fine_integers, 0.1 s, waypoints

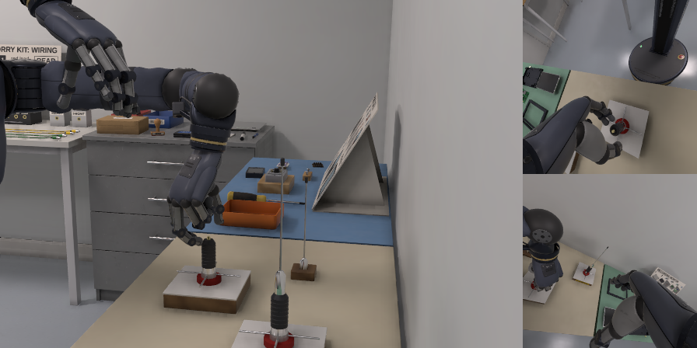R 509 -60 349, 0 0 -100, 100 0 0, 96, tips 15 -12 123, 21 106 124, 4 106 125, -13 107 122, -28 104 102. L 558 138 123, 17 39 -90, 36 83 43, 38, tips 16 -20 124, 23 -73 125, 6 -74 125, -10 -41 64, -22 -39 58. Camera 1081 -709 450, -43 87 -23, 89 45 1
50884,-6019,34888,-22219,-22203,8,9600,1496,-1194,12309,2112,10564,12424,395,10618,12530,-1255,10668,12163,-2816,10436,10223,55802,13824,12307,6002,29187,6532,3811,1555,-2022,12428,2333,-7287,12495,579,-7379,12521,-998,-4101,6415,-2163,-3947,5824

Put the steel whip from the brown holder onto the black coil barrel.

50947,-6029,34843,-22222,-22194,3,9600,1493,-1193,12310,2112,10562,12425,394,10616,12531,-1256,10666,12164,-2816,10434,10224,55896,13868,13448,-2700,30881,6853,3787,1615,-2013,12427,2328,-7276,12536,582,-7369,12525,-998,-4009,6564,-2097,-3932,5881
